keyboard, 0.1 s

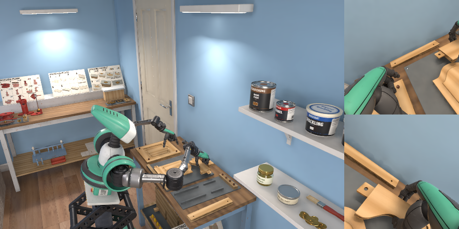R 181 1029 1581, 3 100 6, 89 -5 46, 40, tips 15 19 124, 23 73 125, 7 74 125, -10 43 56, -22 42 51. L -33 976 1784, 5 96 -26, -88 -8 -47, 72, tips 15 12 123, 15 -106 124, 6 -44 74, -10 -40 66, -22 -39 59. Base. Camera 1089, -1 38 93, 100 2 0

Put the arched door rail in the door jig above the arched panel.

R> a5 f1 w13 x15
